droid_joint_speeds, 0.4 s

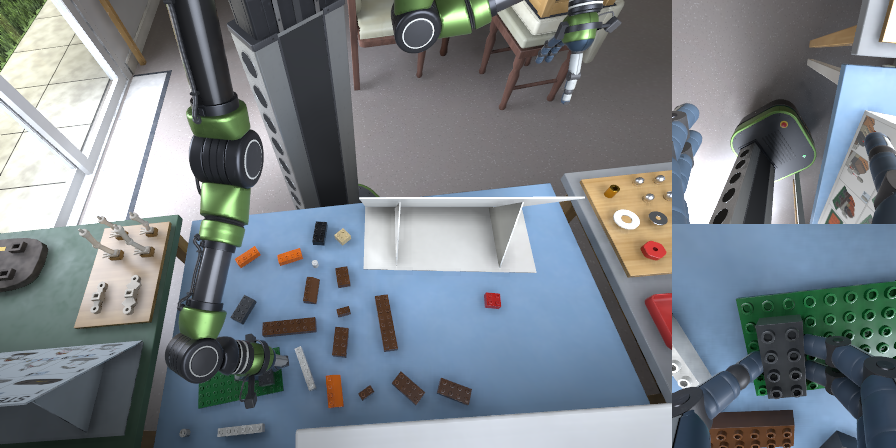R joints 49 12 60 34 -88 62, 385 -490 28, -3 -4 -100, -46 -89 5, 25, tips 0 -22 145, 12 20 146, -12 21 146. L joints 54 -7 119 42 -106 105, 327 441 252, 0 0 -100, 82 -58 0, 126, tips 0 75 145, 12 -74 147, -12 -74 147. Torso joints 756. Base. Camera 634 -374 863, -46 24 -86, 60 79 -10

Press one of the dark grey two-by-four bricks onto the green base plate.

[-0.01, -0.01, 0.03, 0.00, -0.01, 0.02, 0.92, 0.000, 0.000, 0.000, 0.000, 0.000, 0.000, 0.000, 0.000, 0.000, 0.00, 0.00, 0.00, 0.00, 0.00, 0.00, 0.00, 0.000, 0.000, 0.000, 0.000, 0.000, 0.000, 0.000, 0.000, 0.000, 0.000, 0.000, 0.000, 0.000]
